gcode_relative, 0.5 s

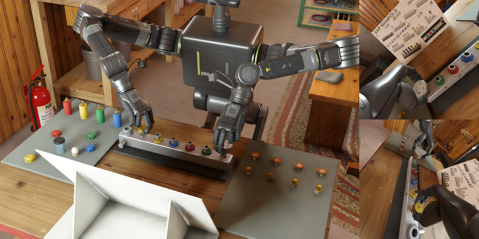R 508 -116 85, 0 0 -100, 39 92 0, 19, tips 16 30 124, 24 63 125, 6 64 125, -10 43 56, -22 42 51. L 509 164 96, 0 0 -100, -99 12 0, 40, tips 16 -19 124, 24 -74 125, 6 -74 125, -10 -42 56, -22 -42 51. Base. Camera 1540 442 896, -77 -32 -56, -38 92 0

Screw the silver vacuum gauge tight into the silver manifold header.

T1 G91 G1 X-0.2 Y0.4 Z-0.6 A0.1 B0.0 C-32.8 S3.9
T2 G91 G1 X-0.3 Y0.7 Z-0.6 A0.3 B0.0 C-33.3 S25.2
T2 M100 (thumb) -1.3 -0.9 0.2
